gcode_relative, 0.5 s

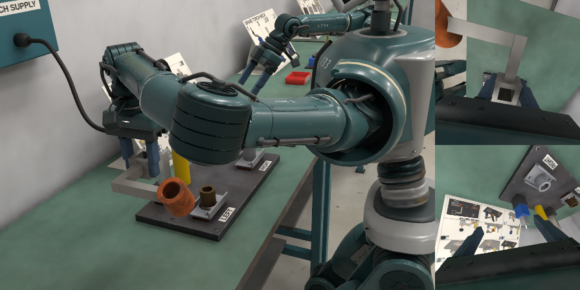R 411 -240 1072, 47 40 -79, -64 77 0, 108. L 411 329 1082, 0 0 -100, 100 -2 0, 45. Base. Camera -48 914 1460, 41 -81 -42, -91 -42 -7

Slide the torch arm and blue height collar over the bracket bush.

T2 G91 G1 X-6.6 Y-34.3 Z1.0 A0.0 B0.0 C0.0 S35.0
